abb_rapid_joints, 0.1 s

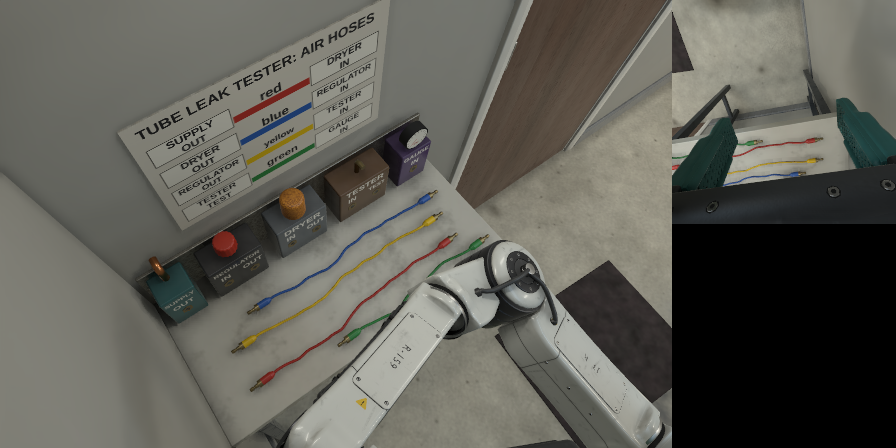R joints 0 105 -65 97 -70 112 -75, 579 320 336, -1 0 -100, 2 100 0, 94. Torso joints 413. Camera 626 328 1041, 37 -25 -90, -58 -82 -1
MoveAbsJ [-0.2,105.4,-65.3,97.0,-69.9,111.5,-74.5], vmax, fine, tool0;
g_MoveTo 94.0;
Set_torso [412.8];

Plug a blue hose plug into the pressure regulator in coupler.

MoveAbsJ [3.8,107.2,-70.7,95.4,-68.7,106.3,-76.6], vmax, fine, tool0;
g_MoveTo 77.0;
Set_torso [414.5];
